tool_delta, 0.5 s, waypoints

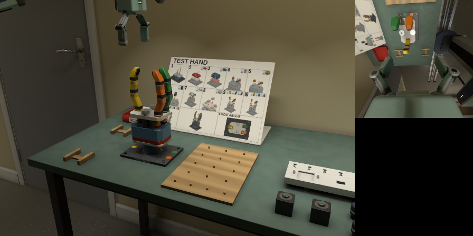R -124 92 877, 0 100 0, -45 0 -89, 96. Base. Camera 456, -1 35 94, 100 2 0

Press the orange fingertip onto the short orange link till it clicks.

done
